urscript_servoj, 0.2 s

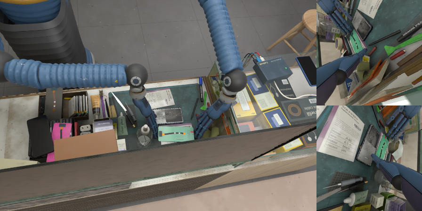R joints 91 -20 -85 62 54 -86 18, 699 412 38, 14 -51 -85, 58 74 -35, 30, tips 62 120 84, 27 160 113, 4 171 119, -18 163 112. L joints -49 110 40 73 122 -51 -97, 771 803 39, 32 43 -85, -27 90 35, 30, tips 62 -120 84, 27 -159 112, 4 -171 119, -18 -163 112. Torso joints 233. Camera 1084 365 962, -42 17 -89, 18 98 10
servoj([1.5946, -0.3477, -1.4921, 1.0898, 0.9346, -1.5094, 0.3108]) # right
rq_move(188) # right
set_thumb([0.062, 0.120, 0.084]) # right
set_index([0.027, 0.160, 0.113]) # right
set_middle([0.004, 0.171, 0.119]) # right
set_ring([-0.018, 0.163, 0.112]) # right
servoj([-0.8589, 1.9125, 0.6999, 1.2796, 2.1330, -0.8982, -1.7003]) # left
rq_move(190) # left
set_thumb([0.062, -0.120, 0.084]) # left
set_index([0.027, -0.159, 0.112]) # left
set_middle([0.004, -0.171, 0.119]) # left
set_ring([-0.018, -0.163, 0.112]) # left
set_torso([0.233])

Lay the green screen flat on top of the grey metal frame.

servoj([1.6027, -0.3385, -1.4827, 1.1136, 0.9411, -1.5194, 0.3014]) # right
rq_move(185) # right
set_index([0.027, 0.162, 0.110]) # right
set_middle([0.005, 0.173, 0.116]) # right
servoj([-0.8213, 1.8963, 0.6890, 1.3094, 2.1028, -0.9105, -1.6645]) # left
rq_move(184) # left
set_index([0.028, -0.162, 0.109]) # left
set_middle([0.004, -0.173, 0.117]) # left
